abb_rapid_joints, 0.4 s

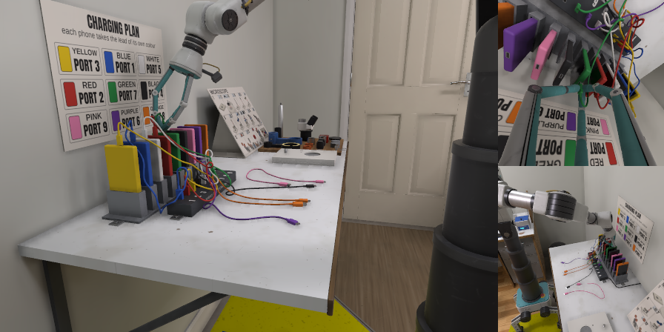R joints 91 42 -124 96 75 -33 -29, 682 -172 181, 33 27 -91, -7 96 26, 0, tips 0 -8 194, 3 3 200, -3 3 200. Torso joints 513. Base. Camera 214 562 286, 30 -92 -25, -95 -30 -2
MoveAbsJ [91.0,42.3,-124.0,95.6,75.3,-32.6,-28.7], vmax, fine, tool0;
g_MoveTo 0.0;
Set_thumb [0.0,-8.2,194.5];
Set_index [3.0,3.5,199.9];
Set_middle [-2.9,3.4,200.3];
Set_torso [513.3];
Set_base [0.0,0.0,0.0];

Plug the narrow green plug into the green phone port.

MoveAbsJ [90.9,42.1,-123.9,95.4,75.4,-32.6,-28.8], vmax, fine, tool0;
g_MoveTo 72.4;
Set_thumb [0.0,22.5,180.5];
Set_index [-44.1,-25.7,165.0];
Set_middle [46.2,-26.5,163.8];
Set_base [0.1,0.0,0.0];
